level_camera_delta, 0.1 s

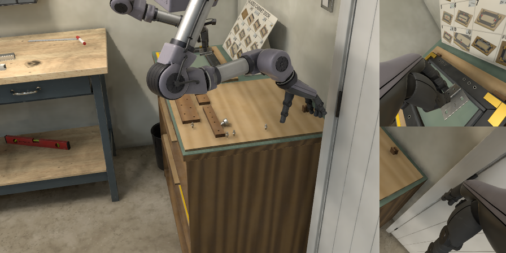R 317 670 1186, 2 100 -9, 92 2 39, 96, tips 15 -12 123, 26 105 124, 5 106 125, -16 106 122, -40 102 103. L 46 716 1947, 9 99 -4, -13 -3 -99, 0, tips 15 -40 124, 21 -53 125, 5 -51 125, -12 -43 56, -28 -41 50. Base. Camera 843, -2 51 86, 100 4 0

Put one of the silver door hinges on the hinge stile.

R500500500500500500500 L506500522502520502501t503481492i499510496m500508496r500500500l500500500 B500500500
